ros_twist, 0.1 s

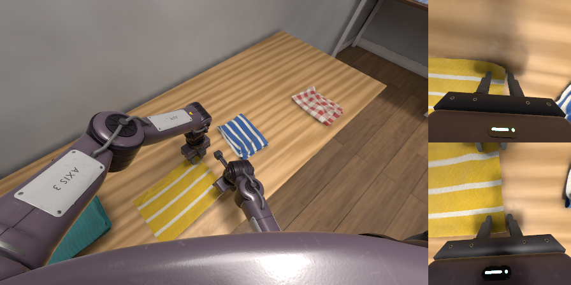R 408 -68 840, 20 20 -96, 60 -80 -4, 34. L 531 27 837, -3 4 -100, 59 -81 -4, 36. Base. Head -6 57. Camera 125 -7 1592, 54 -5 -84, -10 -100 0

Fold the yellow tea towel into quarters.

right_twist: {linear: {x: 0.010, y: -0.002, z: -0.014}, angular: {x: 0.00, y: 0.00, z: 0.00}}
right_gripper: {position: 0.034}
left_twist: {linear: {x: 0.000, y: -0.007, z: -0.006}, angular: {x: 0.00, y: 0.00, z: 0.00}}
left_gripper: {position: 0.036}
cmd_vel: {linear: {x: 0.000, y: 0.000}, angular: {z: 0.00}}
head: {pan: 0.00, tilt: 0.00}
